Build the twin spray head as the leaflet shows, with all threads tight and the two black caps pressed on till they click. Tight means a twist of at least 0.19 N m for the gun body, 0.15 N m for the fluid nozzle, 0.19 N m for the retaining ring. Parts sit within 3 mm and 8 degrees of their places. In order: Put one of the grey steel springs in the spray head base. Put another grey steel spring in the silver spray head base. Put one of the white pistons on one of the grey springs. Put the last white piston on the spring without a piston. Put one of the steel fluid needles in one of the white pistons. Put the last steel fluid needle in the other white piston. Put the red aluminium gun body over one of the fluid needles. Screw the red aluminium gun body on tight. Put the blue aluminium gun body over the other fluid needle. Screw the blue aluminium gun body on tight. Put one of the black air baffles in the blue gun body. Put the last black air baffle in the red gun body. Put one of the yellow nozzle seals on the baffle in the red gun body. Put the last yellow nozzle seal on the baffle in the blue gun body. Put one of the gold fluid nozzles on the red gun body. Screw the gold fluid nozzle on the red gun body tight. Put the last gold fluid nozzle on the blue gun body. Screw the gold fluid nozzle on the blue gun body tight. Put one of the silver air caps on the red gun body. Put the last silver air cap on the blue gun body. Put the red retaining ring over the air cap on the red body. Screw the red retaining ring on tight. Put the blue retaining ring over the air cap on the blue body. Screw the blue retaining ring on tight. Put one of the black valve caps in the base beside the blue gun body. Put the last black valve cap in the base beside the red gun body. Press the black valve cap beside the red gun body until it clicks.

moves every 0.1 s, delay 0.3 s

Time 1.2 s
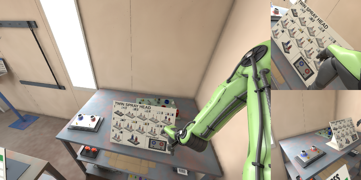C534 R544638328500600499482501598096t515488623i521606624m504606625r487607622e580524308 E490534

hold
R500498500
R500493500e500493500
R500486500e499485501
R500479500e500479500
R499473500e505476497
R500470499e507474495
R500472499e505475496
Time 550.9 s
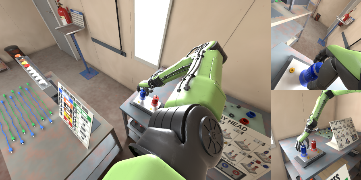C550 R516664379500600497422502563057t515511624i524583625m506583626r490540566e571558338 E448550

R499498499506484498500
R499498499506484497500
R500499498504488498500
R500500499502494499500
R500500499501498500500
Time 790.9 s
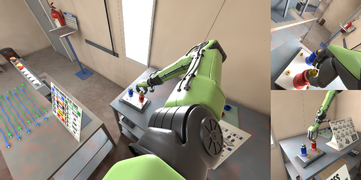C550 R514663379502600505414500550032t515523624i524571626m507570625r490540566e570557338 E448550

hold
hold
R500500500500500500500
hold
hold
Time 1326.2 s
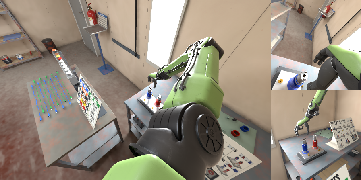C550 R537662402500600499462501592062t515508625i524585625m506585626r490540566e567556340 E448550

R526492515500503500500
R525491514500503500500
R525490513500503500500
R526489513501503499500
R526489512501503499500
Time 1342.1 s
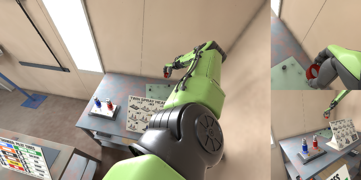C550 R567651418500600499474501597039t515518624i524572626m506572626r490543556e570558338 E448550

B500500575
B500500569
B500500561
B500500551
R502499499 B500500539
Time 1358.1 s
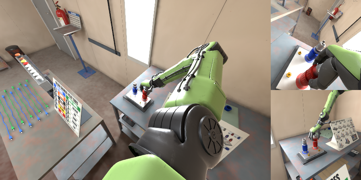C550 R520665382501600500438501578038t514518624i523570625m506572624r489543556e571558338 E448550

R501500500499517501500
R501501499500517501500
R501501499501516502500
R501501499501515504500
R502501499500516507500
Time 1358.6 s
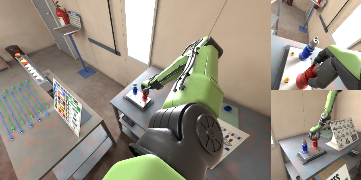C550 R521665382500600499463501593038t516519625i524572625m507573625r489543556e565555341 E448550

R502500499499513507500
hold
Rt500505499i500497499m500496499
Rt499500500i500499500m500499500
Rt500498500i500501500m500501500
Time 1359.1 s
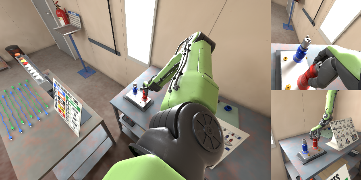C550 R521665382492600500488499599038t516520624i524572625m507573625r489543556e560553344 E448550

Rt500497500i500503500m500503500
Rt500496500i500504500m500504500
Rt500493500i499508500m500508500r500499502
Rt499492500i500509500m500508500r500499505
Ri500507500r500499505
Rr500499505
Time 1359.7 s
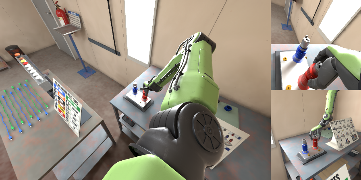C550 R521665382490600500491499600046t516516625i524577625m507578625r489543556e560553343 E448550

Rr500499504
R499500500500497498500r500498504
R499500500500491494500
R499500500500486492500
R499499500500484494500
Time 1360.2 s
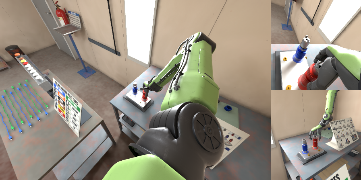C550 R521665382490600500490499600061t515509624i524585625m507585625r490541564e560553343 E448550

R499499500500484497500
R500499500500484499500
R500500500500484500500
R499501500501484499500
R498501499501484499500
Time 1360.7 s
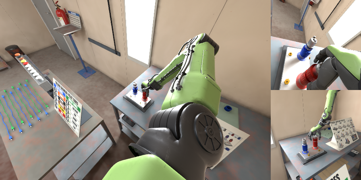C550 R521665382500600499465501594061t515508624i524585625m507585625r490540565e563553342 E448550

R499502500501484499500
R500501500499484500500
R501501500498484502500
R501499500498484502500
R501499499499485501500
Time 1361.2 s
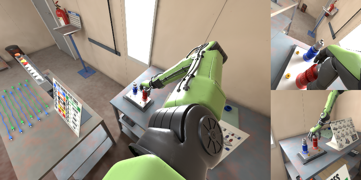C550 R521666382502600500440501580061t515508624i524585625m507585625r490540565e571558337 E448550

R500498499501485500500
R499498499503484499500
R499498499505484498500
R500499499505484498500
R500499498505484498500
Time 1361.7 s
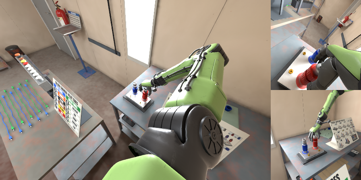C550 R521665382500600499420501560061t515508624i524585625m507585625r490540565e573560336 E448550

R500499499506485498500
R500498499505488498500
R500499499
hold
R499500500500500500500
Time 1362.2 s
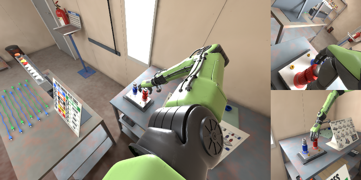C550 R521665381503599510406499535061t515508624i524585625m507585625r490540565e573560336 E448550

hold
Rt500505500i500495500m500495500
hold
Rt500505500i500495500m500495500
Rt500504500i500495500m500495500
Rt500504500i500495500m500495500
Rt500504500i500495500m500495500
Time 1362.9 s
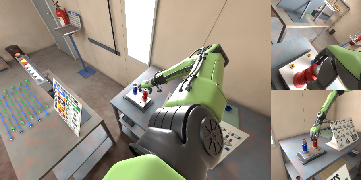C550 R521665381503599511405500532054t515512625i524581625m507581625r490540565e573560336 E448550

Rt500504500i500495500m500495500
Rt500504500i500495500m500495500
Rt500499500i500495500m499500500
Rt500502500i500499500m500499500
Rt500507499i499498499m500497499r500501499
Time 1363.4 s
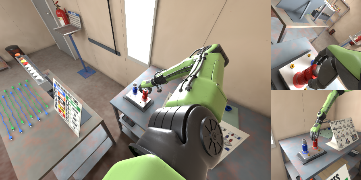C550 R521665381503599511405500532042t515517625i524574625m507574625r490540565e573560336 E448550

Rt500510499i499497499m500496499r501500497
hold
Ri500495500m500495499r500500497
R500501500499503500500r500500497
R500501501496509501500
R500501501494514502500i499496499r500501497
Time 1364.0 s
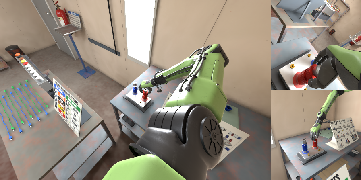C550 R521665381503599511405500532039t515518625i524572625m506573625r490540563e573560336 E448550

R500502501494516503500t502510499i499496499
R500502501495516502500t503512498i499496499m499494499r500501497
R501502501495517502500t503513498i499495499r500501498
R501503501496517502500r500501498
R501503500497516501500r500501499
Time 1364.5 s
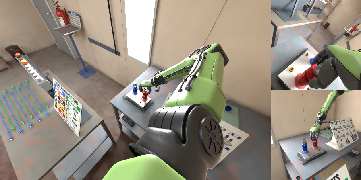C550 R520665382502600503413500550039t514518625i524571625m507572625r490541558e573560337 E448550

R500503500499516499500r500501499
R500503499501516498500
R500503499502517498500
R501501499502517499500
R501500499500516501500
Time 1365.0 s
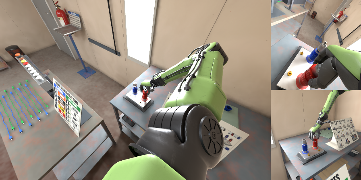C550 R520665382501600498431502573038t515518625i523571625m506572625r490543556e572559337 E448550

R501500499499516502500
R501500499499516501500
R501500499499516500500
R500500499500516501500
R500500499500516502500
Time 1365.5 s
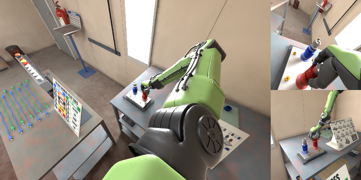C550 R521665382500600499455501589038t515519624i523571625m506573626r490543556e569557339 E448550

R501501499500516504500
R501500499500516507500
R501500499500513507500
hold
R500500499500502501500t501506499i500497499m500496499
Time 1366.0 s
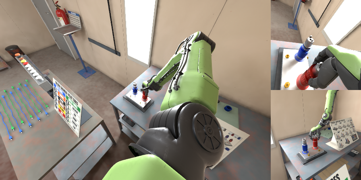C550 R521665382495600500482500598038t515519624i523572626m506573626r490543556e560552344 E448550

R500500499t499500500i500499500m500499500
Rt500498500i500501500m500501500
Rt500497500i500503500m500503500
Rt500496500i500504500m500504500
Rt500493500i500508500m500508500r500499502
Rt500492500i500510500m500509500r500498506
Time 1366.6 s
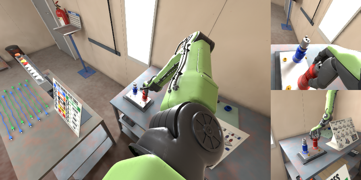C550 R521665382490600500491499600040t515518624i524573626m506574626r490543556e559552344 E448550

Rr500497507
Rt500497500r500498506
R500500500i500501500r500500504
R500500500500496498500r500500503
R499501500500490494500
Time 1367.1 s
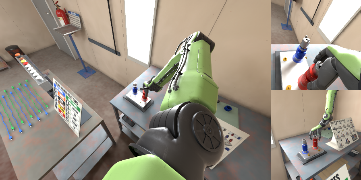C550 R521665382490600500491499600060t515509625i524584626m506585626r490541561e559553344 E448550

R498500500500486493500r500500501
R498500500500484494500
R499499500500484497500
R500499500500484499500
R500500499500484500500
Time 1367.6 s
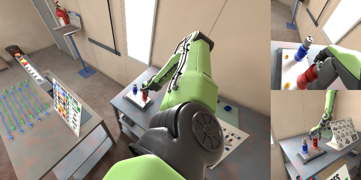C550 R521665382497600499479500598062t515508624i524585626m506585626r490540566e559552344 E448550

R500501499501484499500
R499501499501484499500
R499501500501484499500
R499501500499485500500
R500501500498485502500
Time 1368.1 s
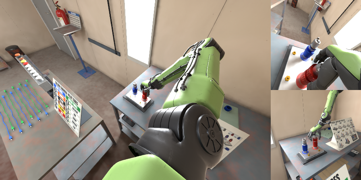C550 R521665382500600499455501589062t515508625i524585626m506585626r490540566e568557339 E448550

R501500500498484502500
R501498500500484501500
R500498500502484500500
R500498499503484499500
R500499498504484498500
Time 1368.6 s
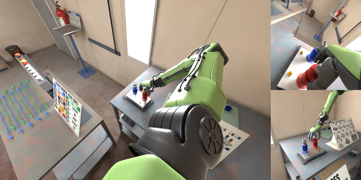C550 R521666382500600498429502571062t515508625i524585626m506585626r490540566e572559337 E448550

R500498499505484498500
R499499499505485498500
R500499499506485498500
R500499499505488498500
R500499499502494499500
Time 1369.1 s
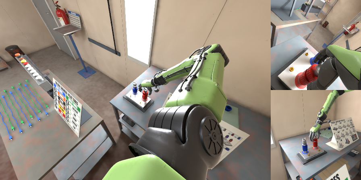C550 R521665381502600504412500547062t515508625i524585626m506585626r490540566e573560336 E448550

hold
hold
Rt500504500i500497500m501495500
Rt500505500i500496500
Ri500496500m500494500
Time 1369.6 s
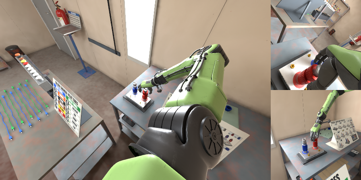C550 R521665381503599511405500532062t515508625i524585626m506585626r490540566e573560336 E448550

Rt500504500i500495500m500494500
Rt500504500i500495500m500494500
Rt500504500i500495500m500494500
Rt500504500i500494500m500494500
Rt500504500i500494500m500494500
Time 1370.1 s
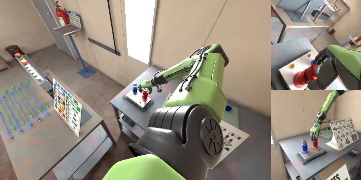C550 R521665381503599511405500533049t515514625i524579626m506577626r490540566e573560336 E448550

Rt500504500i500494500m500499499
Rt500499500i500494500
Rt500503499i500498499m500496498
Rt501508499i499497499m500493499r500500499
Rt501512498i499495498m500491498r500500497
Rt501509499i499496499m500493499
